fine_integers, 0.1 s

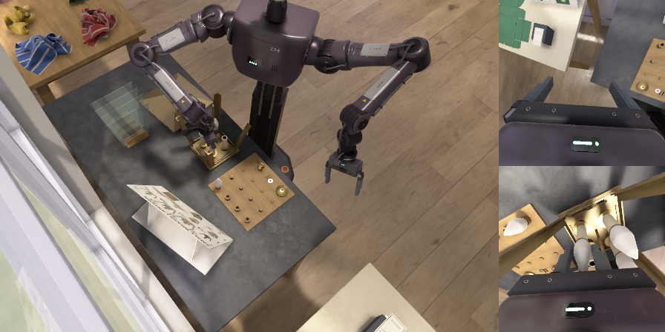R 307 -149 137, -12 14 -98, -75 -66 0, 38. L 449 425 397, 41 22 -88, -27 -90 -35, 110. Base. Camera 1204 238 1725, -47 -10 -88, -33 94 7
30744,-14950,13737,-27816,12551,2643,3827,44949,42490,39737,-27470,4847,-5484,11000,0,0,0

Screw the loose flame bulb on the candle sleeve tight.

30747,-14962,13688,-27762,12602,2614,4630,44992,42505,39717,-27476,4847,-5481,11000,12,5,1
